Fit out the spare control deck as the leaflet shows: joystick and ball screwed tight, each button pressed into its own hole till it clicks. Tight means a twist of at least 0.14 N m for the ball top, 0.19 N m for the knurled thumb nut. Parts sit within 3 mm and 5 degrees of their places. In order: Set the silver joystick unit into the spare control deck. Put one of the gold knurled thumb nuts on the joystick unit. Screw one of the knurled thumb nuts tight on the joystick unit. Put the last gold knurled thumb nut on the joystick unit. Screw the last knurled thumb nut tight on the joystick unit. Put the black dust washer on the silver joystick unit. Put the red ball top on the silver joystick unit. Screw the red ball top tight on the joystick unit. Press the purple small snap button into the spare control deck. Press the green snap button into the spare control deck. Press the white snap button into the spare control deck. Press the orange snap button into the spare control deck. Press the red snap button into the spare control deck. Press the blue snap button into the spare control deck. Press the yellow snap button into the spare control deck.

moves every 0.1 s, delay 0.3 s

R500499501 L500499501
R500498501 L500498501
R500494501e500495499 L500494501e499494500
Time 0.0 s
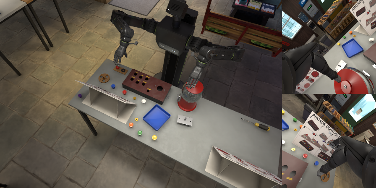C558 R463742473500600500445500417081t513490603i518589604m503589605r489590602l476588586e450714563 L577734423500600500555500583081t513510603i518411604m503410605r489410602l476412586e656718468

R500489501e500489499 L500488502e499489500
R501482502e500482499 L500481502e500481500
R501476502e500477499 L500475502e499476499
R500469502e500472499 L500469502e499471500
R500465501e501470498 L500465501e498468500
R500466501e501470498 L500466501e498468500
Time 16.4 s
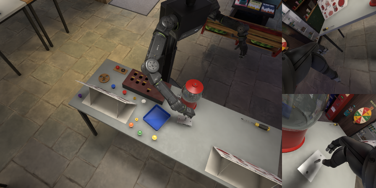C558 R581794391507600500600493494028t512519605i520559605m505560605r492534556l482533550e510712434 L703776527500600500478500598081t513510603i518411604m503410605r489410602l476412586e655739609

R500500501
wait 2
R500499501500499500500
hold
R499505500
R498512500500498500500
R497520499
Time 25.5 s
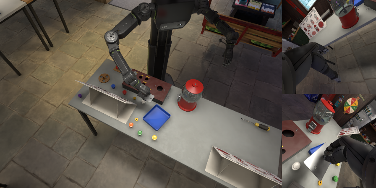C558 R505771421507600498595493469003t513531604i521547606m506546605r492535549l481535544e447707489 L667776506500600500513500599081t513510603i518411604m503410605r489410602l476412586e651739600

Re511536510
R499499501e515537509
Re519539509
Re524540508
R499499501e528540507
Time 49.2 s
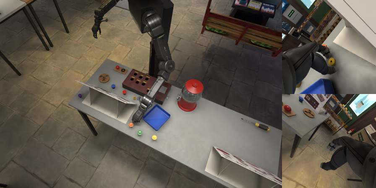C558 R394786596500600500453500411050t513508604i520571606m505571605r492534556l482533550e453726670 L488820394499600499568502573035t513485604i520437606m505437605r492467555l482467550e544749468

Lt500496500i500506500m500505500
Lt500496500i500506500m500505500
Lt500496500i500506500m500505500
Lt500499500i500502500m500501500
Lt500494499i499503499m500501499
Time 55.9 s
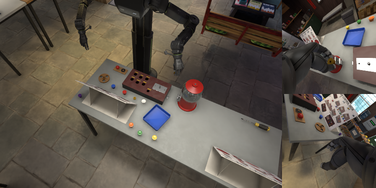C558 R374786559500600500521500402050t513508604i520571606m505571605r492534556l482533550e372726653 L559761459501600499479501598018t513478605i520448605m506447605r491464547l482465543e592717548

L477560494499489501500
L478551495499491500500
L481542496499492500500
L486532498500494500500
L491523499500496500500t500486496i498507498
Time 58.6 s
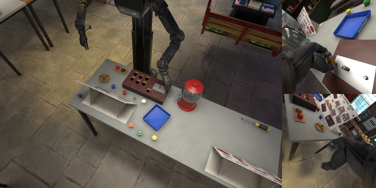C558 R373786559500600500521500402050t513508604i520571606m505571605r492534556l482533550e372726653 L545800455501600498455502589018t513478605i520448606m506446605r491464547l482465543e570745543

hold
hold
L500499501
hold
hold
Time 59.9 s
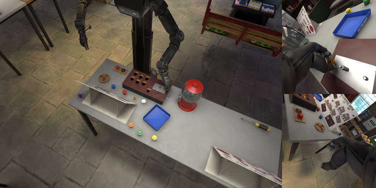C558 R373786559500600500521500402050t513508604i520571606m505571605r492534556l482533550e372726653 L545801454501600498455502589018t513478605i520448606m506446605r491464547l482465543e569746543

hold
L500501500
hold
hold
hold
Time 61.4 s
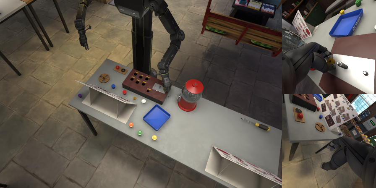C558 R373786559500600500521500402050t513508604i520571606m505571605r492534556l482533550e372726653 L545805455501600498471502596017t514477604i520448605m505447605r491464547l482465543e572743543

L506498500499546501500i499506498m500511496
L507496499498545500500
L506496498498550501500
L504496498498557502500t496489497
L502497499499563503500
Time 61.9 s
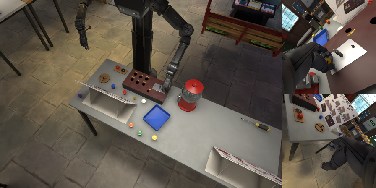C558 R373786558500600500521500402050t513508604i520571606m505571605r492534556l482533550e372726653 L544806456500600501549499587014t515475603i520450605m505445605r491464547l482465543e582723533

L501497499499559503500t496494499i499506499m500507498
L500497499499540503500t499499500i500502500m500502500
L500497499499512502500t500501500i499500500m500500499
L501498500500480501500t500501499i499499499m500499499
L501498500500457500500t499502499i499499499m500498499e534486526
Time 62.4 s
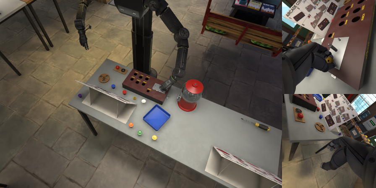C558 R373786559500600500521500402050t513508604i520571606m505571605r492534556l482533550e372726653 L546806455500600500594500534015t518473604i521447606m505444606r491464547l482465543e572730527

L501498501500446500500t499502500i500499499m500497500
L500498502499444501500t499503500i500499499m500497500
L499499502499448501500t499502500
L497499502498454502500t499500500e516479505
L496498503498458503500i499502500
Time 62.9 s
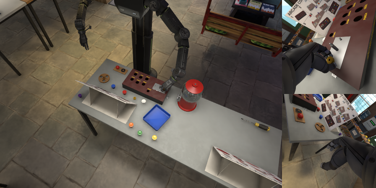C558 R374786559500600500521500402050t513508604i520571606m505571605r492534556l482533550e372726653 L546805455501600500587499550022t518476603i522443606m505442605r491464547l482465543e576728529

L495498503498459503500
L496498501498452502500
L500497499498442500500
L503497498498433499500t499502500i500497500r500500502l500502502
L505497498498432499500t495501501i499502500m500503500r500502508l501502507
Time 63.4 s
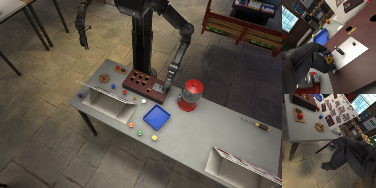C558 R373786558500600500521500402050t513508604i520571606m505571605r492534556l482533550e372726653 L545806456500600500541500591024t517477603i521443605m505440605r491464547l482465543e583722533

L504497499498450499500t496498501m500505500l501502507
L502498501498476499500i499505500m500505500
L501499501499511499500t499499500i500504500m500505500
L500500501500539499500t500496499i500502499m500501499
L500500502500558500500t501491497i499504498m500503498r500500498l500500498
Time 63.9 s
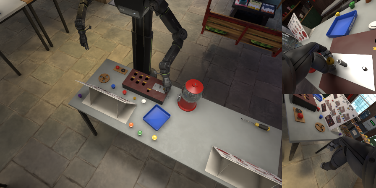C558 R373786559500600500521500402050t513508604i520571606m505571605r492534556l482533550e372726653 L545805455500600499466501594023t514478604i520444605m505442605r491466554l482467549e573742542

L499500502500565501500t501485496i499506498m500505497
L500499502500560501500r500500497l501500498
L502498501499551501500t502488497i499507499m500508498l501500498
L506496499498542500500m500510497r500500498
L506496498498540500500i499503499m500508498r500500498l500500498
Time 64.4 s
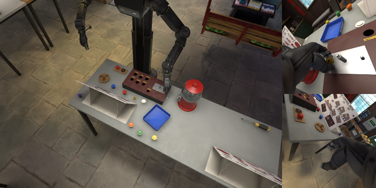C558 R374786559500600500521500402050t513508604i520571606m505571605r492534556l482533550e372726653 L544806455500600500508500600018t512475604i520446605m505444605r491466554l482467549e580733539

L505496498498544500500r500500498l500500498
L503496498499552501500t497489497i499505498m500508497r500500498
L502496498499560502500t495490497r500499498l500499498
L501496498499563503500t495493497i499506498m500507497r500500498
L499496499499548503500t498497499i499503499m500503499r500500501l501500500
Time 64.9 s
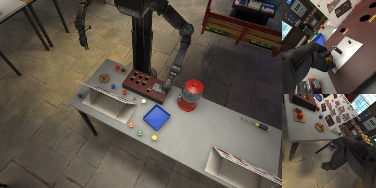C558 R373786559500600500521500402050t513508604i520571606m505571605r492534556l482533550e372726653 L545806456501600500565499576015t517473604i520447605m504445605r491467551l482467546e581722531

L499496499500525503500t500501500i499500500m499500500l500500501
L500497500500492501500i500499500m500499500
L501498501500464500500t499501500i500499500m500498500l500500501e530488521
L501498502500449500500t498501500i500498500m500497500
L500498502500445501500t498502500i499498500m500496500
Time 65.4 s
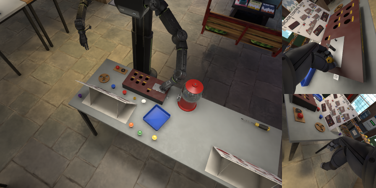C558 R373786559500600500521500402050t513508604i520571606m505571605r492534556l482533550e372726653 L546806455499600499598501520017t519475604i520445605m504444606r492467550l482467545e569730523

L499499502500448501500i499499499m500498500
L498499502499453502500
L496499503499459502500i500501499e511485503
L495498503498464503500i500501500e507502512
L495498503499463503500e502521521
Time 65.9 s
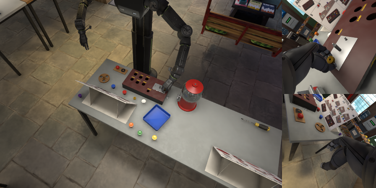C558 R374786559500600500521500402050t513508604i520571606m505571605r492534556l482533550e372726653 L546805455501600500573499569024t518477604i520440606m504440606r492466550l482467546e580723530

L498498501498453501500t498502501i500500501m501500500r500500502l500500501e493541529
L501498499498442500500t497503501r500499503l500501503
L504497498498433499500t497502500i500499500
L506497498498433499500t498501500r500500502
L504497500498450499500l501500501
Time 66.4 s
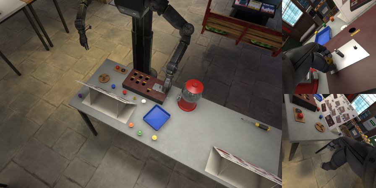C558 R374786559500600500521500402050t513508604i520571606m505571605r492534556l482533550e372726653 L544806456499600501529500596025t517478604i520441605m504440606r492466551l482467546e583724534

L503499501499470499500t499501500r500500501l501500501
L501499502t499501500r500500502
hold
L500500501500498499500
hold
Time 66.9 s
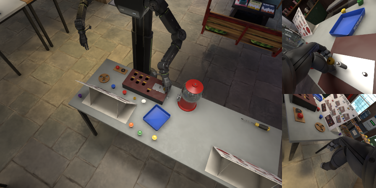C558 R373786559500600500521500402050t513508604i520571606m505571605r492534556l482533550e372726653 L545805455500600498458501591027t514480605i520440605m505440606r492466554l482468549e572742541

hold
hold
L501499501500503500500t499496500i500503500m500504500
L501499501500508500500t499495500i500505500m500506500
L501499501500525500500t500495500
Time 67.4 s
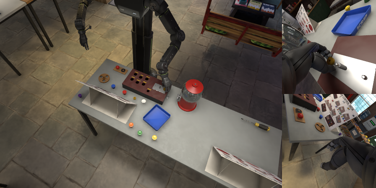C558 R373786559500600500521500402050t513508604i520571606m505571605r492534556l482533550e372726653 L545805455501600498454502589028t513481605i520440605m505440606r492466556l482468550e570743541

L500500501500544500500i500505500m500505500e532464494
L500500502500560500500t500496499i500501500m500502499
L500500502500566501500t500491498i499503499m500504498r500500498l500499499
L501499502500559501500t501486495i499505498m500507496l500500498
L503497501499549501500t501487496i499506498m500509496r500500497
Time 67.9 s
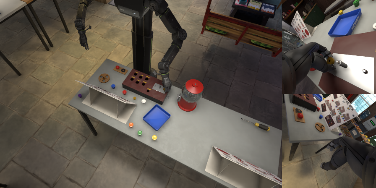C558 R373786559500600500521500402050t513508604i520571606m505571605r492534556l482533550e372726653 L545805455501600499473502596020t513478605i520444605m505445606r492466556l482468550e575739541

L505497499499540501500t501487496m500509497l501500498
L506496498499538500500t500490497m500508498r500500498l501499498
L505496498499543500500t499488497m500509498r500500498
L503496499499552501500i500505499r500500498l500500498
L501497499499560503500t495489496r500500498l500500498
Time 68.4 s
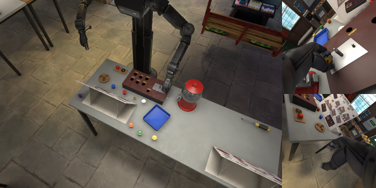C558 R374786558500600500521500402050t513508604i520571606m505571605r492534556l482533550e372726653 L544806456500600500546500589015t514474604i519447604m505445605r492466553l482468547e583720531

L501497499499565504500t495491497m500507497
L499497500499551504500t497496499i499503499m500503499l500499500
L498497500499528503500t500501500i499500500m500501500r500500501l500500501
L499497501500495501500t500501500i499499500m500500499
L500498501500466500500t499501500i499498500m500499500
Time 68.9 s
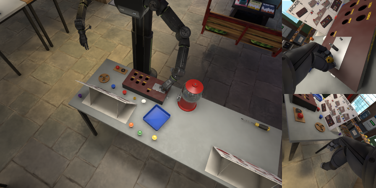C558 R373786559500600500521500402050t513508604i520571606m505571605r492534556l482533550e372726653 L546806455501600500591499541016t517473604i521445605m504445606r492466550l482467545e575727527

L501498502500450500500t498501500i500498500m500497500
L500498502500446500500t499503500i500497500m500496500
L499498502499447501500
L498499502499453502500i500499499
L496499503499459503500
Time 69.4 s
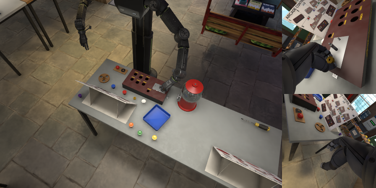C558 R374786559500600500521500402050t513508604i520571606m505571605r492534556l482533550e372726653 L546806455500600499590500544021t518476604i520442606m504443606r492466551l482467546e575728528

L495498503499464503500t498501500i500501500r500500502l500500501
L496498502499465502500t497502500l501501502e502515515
L497498501499456501500t496502500e496534525
L501498499498444500500m501500500r500500502l500501502
L504497498498434499500
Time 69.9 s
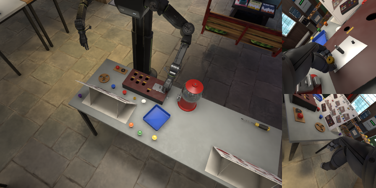C558 R373786558500600500521500402050t513508604i520571606m505571605r492534556l482533550e372726653 L546806455501600500548500588026t517479604i520440605m504440606r492466551l482467546e583719530

L505497498497431499500t499498500i500503500m501503500r500500502l500499502
L504497499498448499500t499499500i500501500m500502500l500499502
L503498501498473499500t500494499i499503499m500504499l500499501
L502499502499508499500t500499500i500502500m500502500
L501500502500536499500t500496500i500505500m500505500e524470494
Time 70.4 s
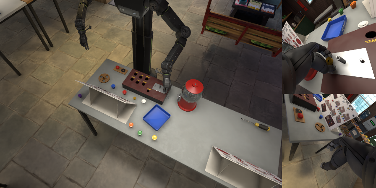C558 R374786559500600500521500402050t513508604i520571606m505571605r492534556l482533550e372726653 L544806455499600500482500598027t513480604i520441605m505440606r492467554l482468549e577735539

L500500502500556499500t500502500
L500500502501565500500t500498500i499500500m500501500
L500499502500560501500t500493498i499502499m500504498r500500499l500500499
L503497501499549501500t501487497i499505498m500507497r500500497l500500498
L506497500499539501500t501487496m500507497l501500498
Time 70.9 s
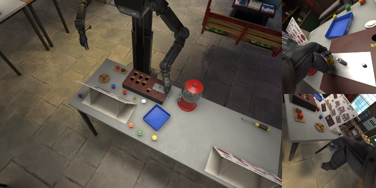C558 R373786559500600500521500402050t513508604i520571606m505571605r492534556l482533550e372726653 L545805455501600499487501599020t513478604i520445606m505444606r492466555l482467550e578734539

L507496499498534500500i500505499m500508498l501500498
L506496498499538500500m500509497r500500498l501500498e493510498
L504496498499547500500t498490497r500500498
L502497498499557502500t496490497i499506498r500500498l500500498
L502497499499564503500
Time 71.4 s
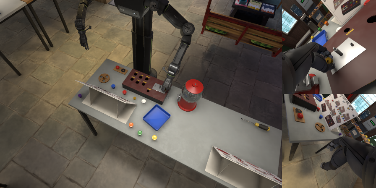C558 R373786559500600500521500402050t513508604i520571606m505571605r492534556l482533550e372726653 L545806456500600500552500585015t515474603i520448605m505444605r492467552l483467547e582718529

L501497499499558504500t497495499i499504499m500505499
Lt499500500i500501500m500501500r500500501l500500501
L499497499500509502500t500501500i499500500m500499500
L500498500500476501500t499502500i500499500m500499500
L500498501500455500500t499502500i500498500m500498500e536483525
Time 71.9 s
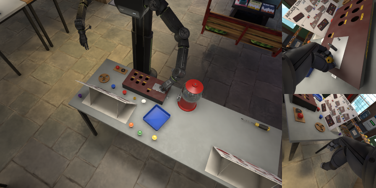C558 R373786559500600500521500402050t513508604i520571606m505571605r492534556l482533550e372726653 L546806455500600500595500532016t518473603i521446605m505444606r492467550l482467545e573728525

L500498502500446500500t499502500i500498500m500497500
L499498503500446501500i499499499
L499499503499451501500
L498498503499457502500
L496498503498463503500e509491505
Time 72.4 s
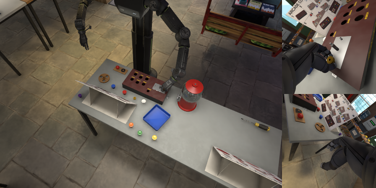C558 R374786559500600500521500402050t513508604i520571606m505571605r492534556l482533550e372726653 L546806455501600500586500551022t518477604i521442606m505442606r492467551l482467546e577726528

L496497502498466503500i500501500e505511515
L497498501499463502500t499500500i500499500e500530524
L500498500499452500500t497501500r500500502l500500501
L503498499498441499500t496502500m500500499r499499503
L505497498498432499500l500500501
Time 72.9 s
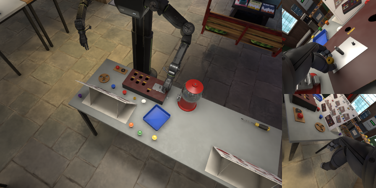C558 R373786558500600500521500402050t513508604i520571606m505571605r492534556l482533550e372726653 L545806455500600500545500590024t518478604i520442605m505440606r492467551l482467546e583719530

L505497499497437499500t497498501i500503501m500505500r500500503l500500503
L504498500498457499500i500504500m500505500r500500502
L502499501499486499500t499497500i500505500m500505500
L501500501500520499500t500499500i500502500m500501500e513484497
L500501501500545499500t501493498i499503499m500503499r500500499
